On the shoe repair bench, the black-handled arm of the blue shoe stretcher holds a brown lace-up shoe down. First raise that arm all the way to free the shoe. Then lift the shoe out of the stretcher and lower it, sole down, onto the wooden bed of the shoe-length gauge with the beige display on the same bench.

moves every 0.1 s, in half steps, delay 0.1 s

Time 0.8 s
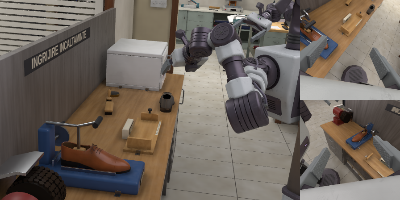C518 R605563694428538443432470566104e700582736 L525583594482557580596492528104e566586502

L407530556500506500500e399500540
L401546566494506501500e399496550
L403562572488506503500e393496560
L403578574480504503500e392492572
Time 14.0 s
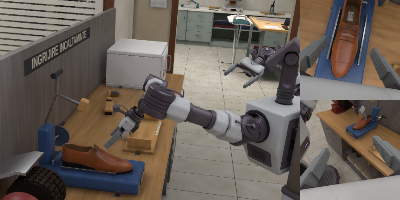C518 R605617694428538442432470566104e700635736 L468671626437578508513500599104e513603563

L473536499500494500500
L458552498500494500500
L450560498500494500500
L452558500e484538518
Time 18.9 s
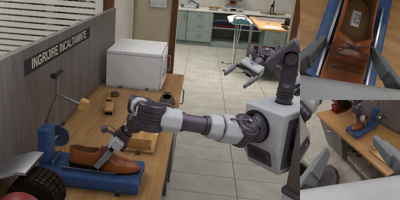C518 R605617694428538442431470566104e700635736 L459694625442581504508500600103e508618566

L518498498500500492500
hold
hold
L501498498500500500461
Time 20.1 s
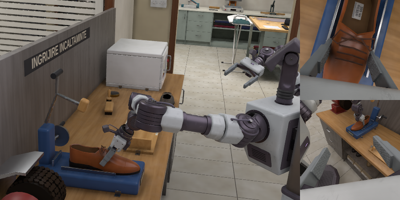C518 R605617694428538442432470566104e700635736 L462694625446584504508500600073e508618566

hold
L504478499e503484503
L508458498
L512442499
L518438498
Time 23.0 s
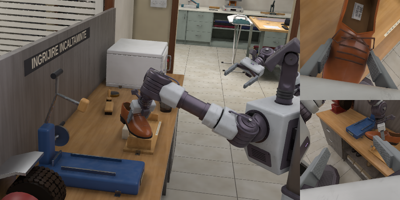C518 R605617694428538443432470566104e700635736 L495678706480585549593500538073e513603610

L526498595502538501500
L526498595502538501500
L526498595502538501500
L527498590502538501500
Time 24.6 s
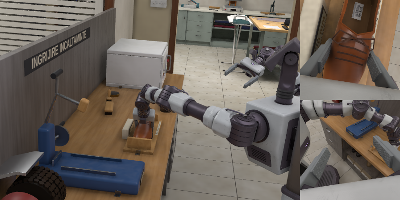C518 R605617694428538442432470566104e700635736 L505705744507584554599500486073e530629649

hold
hold
L501500496500500500530
hold
hold
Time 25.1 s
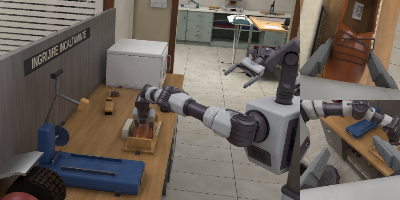C518 R605617694428538442432470566104e700635736 L505705744507584554599500486078e530630649

hold
hold
hold
L502484493
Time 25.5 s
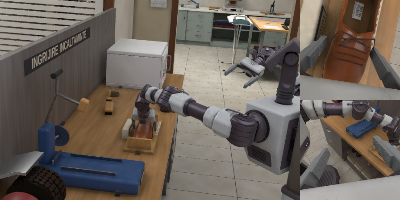C518 R605617694428538442432470566104e700635736 L505706744507584554599500486103e530630649

L502462491
L501432487
L502412483
L508400475
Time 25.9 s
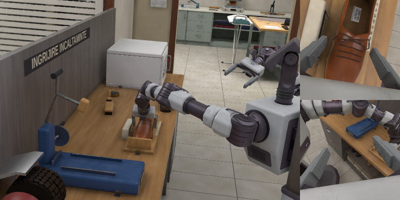C518 R605617694428538442432470566104e700635736 L505696743507584554599500487103e528621646

L516404465
L526410454
L534420448
L534434448
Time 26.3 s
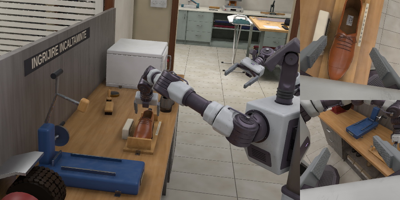C518 R605617694428538442432470566104e700635736 L509677736507584554599501487103e524606635

L529452458
L520470472
L511488487
hold
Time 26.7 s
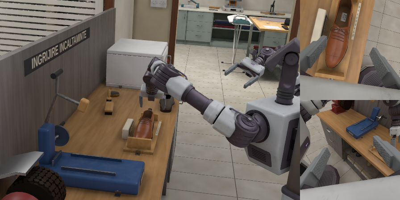C518 R605617694428538442432470566104e700635736 L514668729507584554599500487103e522601628

hold
hold
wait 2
L499500496
L499500494
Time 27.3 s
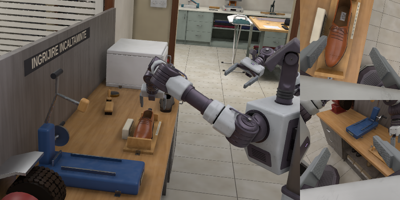C518 R605617694428538442432470566104e700635736 L514668729507584554599500486103e522601628

hold
hold
hold
hold
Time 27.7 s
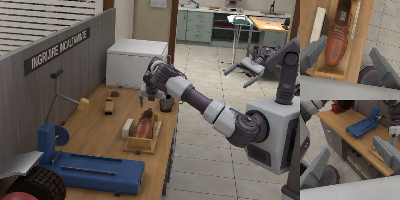C518 R605617694428538442432470566104e700635736 L514668729507584554599500486103e522601628

hold
hold
hold
hold
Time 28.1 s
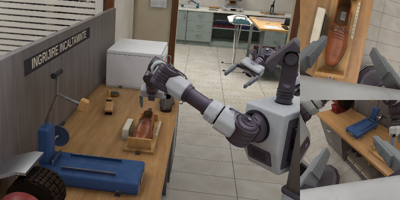C518 R605617694428538442432470566104e700635736 L514668729507584554599500486103e522601628

hold
hold
hold
hold
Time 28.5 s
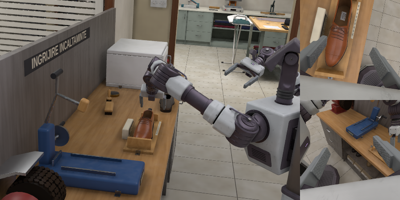C518 R605617694428538442432470566104e700635736 L514668729507584554599500486103e522601628

done
